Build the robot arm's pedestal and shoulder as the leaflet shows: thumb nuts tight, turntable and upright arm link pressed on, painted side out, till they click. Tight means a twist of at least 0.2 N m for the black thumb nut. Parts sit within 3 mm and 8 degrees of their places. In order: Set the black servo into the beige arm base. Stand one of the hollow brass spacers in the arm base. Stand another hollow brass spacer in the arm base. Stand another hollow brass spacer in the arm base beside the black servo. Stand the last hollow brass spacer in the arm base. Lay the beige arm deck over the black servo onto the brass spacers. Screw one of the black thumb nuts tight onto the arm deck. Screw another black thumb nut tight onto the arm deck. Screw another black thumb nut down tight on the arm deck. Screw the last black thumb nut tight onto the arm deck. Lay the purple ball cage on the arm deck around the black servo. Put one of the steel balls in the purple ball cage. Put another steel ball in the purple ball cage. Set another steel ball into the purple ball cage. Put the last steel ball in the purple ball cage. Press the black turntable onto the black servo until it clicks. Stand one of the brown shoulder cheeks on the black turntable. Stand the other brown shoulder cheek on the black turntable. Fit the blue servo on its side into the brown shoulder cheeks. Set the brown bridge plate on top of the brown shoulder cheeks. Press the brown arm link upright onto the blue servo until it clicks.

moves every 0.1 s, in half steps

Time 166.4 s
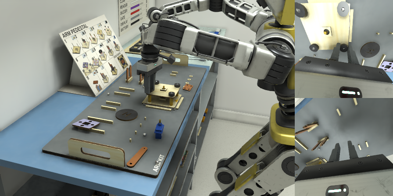C526 R511629604500600500555500583025e581559614 L505635531500600500446500416024e518561462

L500500500500622500500
L500500500500622500500e498508496
L500500500500622500500
L500500500500622500500
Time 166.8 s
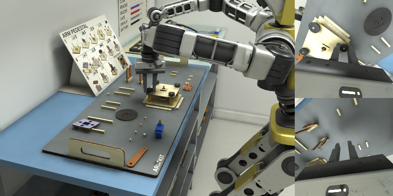C526 R511629604500600500555500583025e581559614 L505635531500600500400500500024e517564462

L500500500500622500500
L500500500500622500500
L500500500500622500500e498508499
L500500500500622500500
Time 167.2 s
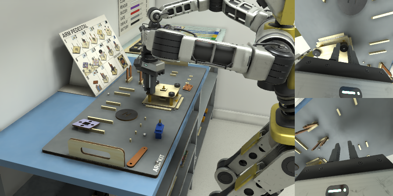C526 R511629604500600500555500583025e581559614 L505635531500600500438500578024e517567461

L500500500500622500500
L500500500500620500500
L500500500500620500500
L500500500500622500500e499506502
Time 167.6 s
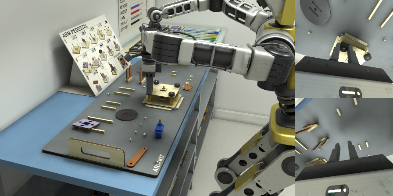C526 R511629604500600500555500583025e581559614 L505635531500600500510500599024e516569460

L500500500500622500500
L500500500500618500500
L500500500500602500500
L500500500500574500514
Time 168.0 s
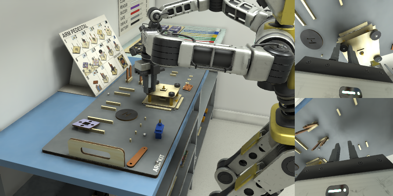C526 R511629604500600500555500583025e581559614 L505635531500600500587500550024e516571460

L500500500500516500507
L500500500500456500500e502490501
L500500500500412500500
L502500501500390500500
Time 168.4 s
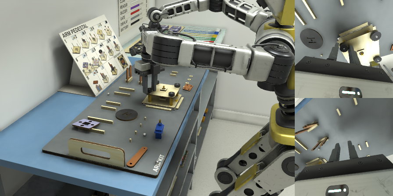C526 R511629604500600500555500583025e581559614 L505635531500600500575500566031e516570460

L500500500500380500500
L500500500500378500500
L500500500500378500500e502488501
L500500500500378500500
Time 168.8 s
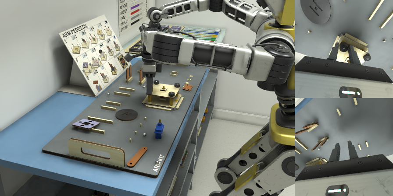C526 R511629604500600500555500583025e581559614 L505635531500600500497500600031e517568461

L500500500500378500500
L500500500500380500500
L500500500500380500500e503486503
L500500500500378500500
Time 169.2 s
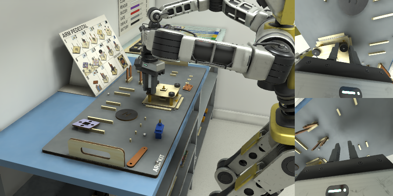C526 R511629604500600500555500583025e581559614 L505635531500600500420500560031e517566461

L500500500502378501500
L500500500502378501500
L500500500500378500500
L502500501500378500500e503486505
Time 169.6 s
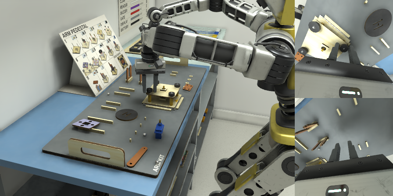C526 R511629604500600500555500583025e581559614 L505635531500600500403500475031e517564462

L500500500500380500500
L500500500500380500500
L500500500500378500500e506480505
L500500500500378500500
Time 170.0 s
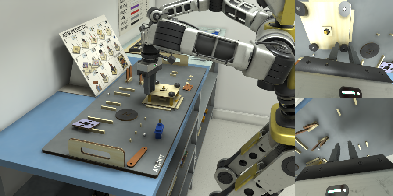C526 R511629604500600500555500583025e581559614 L505635531500600500448500414031e518560463

L500498500500378500500
L500500500500378500500
L500500500500378500500
L501500498500380500500
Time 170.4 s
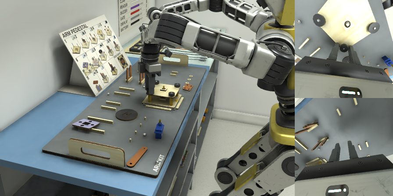C526 R511629604500600500555500583025e581559614 L505635531500600500545500411031e519557464

L500498500500380500500e509476511
L500500500500382500500
L500500500500398500500
L500500500500420500500
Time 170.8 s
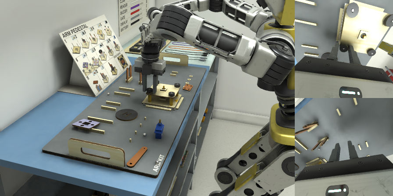C526 R511629604500600500555500583025e581559614 L505635531500600500594500465031e521553466

L500500500500454500500
hold
L500500500
hold
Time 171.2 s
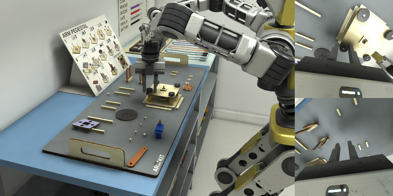C526 R511629604500600500555500583025e581559614 L505635531500600500600500493031e522552467

L500500500500506500483
L500500500500530500500
L500500500500560500500
L500500500500590500500
